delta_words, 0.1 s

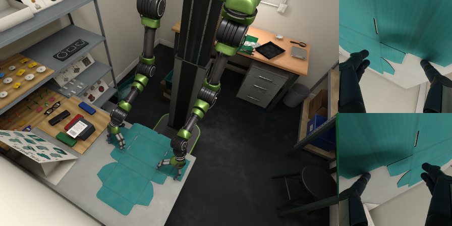R -288 1138 569, 6 81 -58, 80 -38 -45, 112, tips 0 -65 146, 12 64 147, -12 64 147. L 53 1137 388, -52 81 -27, 83 39 -41, 113, tips 0 65 145, 12 -65 146, -12 -65 146. Base. Camera 1979, 5 80 60, 100 -6 0

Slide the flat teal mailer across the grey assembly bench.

R right 22 down 2 away 41 tipright 1 open 1t500499500i500500500m500500500 L right 21 down 2 away 42 tipaway 1 open 1t500500500i500500500m500500500 B500500500
